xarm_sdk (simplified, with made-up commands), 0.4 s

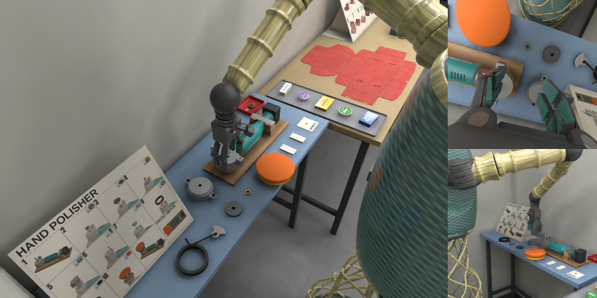R 621 -65 151, 0 0 -100, 0 100 0, 71. Base. Camera 162 527 929, 44 -55 -71, -80 -59 -4
arm.set_servo_cartesian([620.9, -64.9, 151.4, -179.8, 0.0, -180.0])
arm.set_gripper_position(541)
base.move(0.0, 0.0, 0.0)

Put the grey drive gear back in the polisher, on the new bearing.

arm.set_servo_cartesian([563.3, -2.8, 123.0, -180.1, -0.4, -180.0])
arm.set_gripper_position(579)
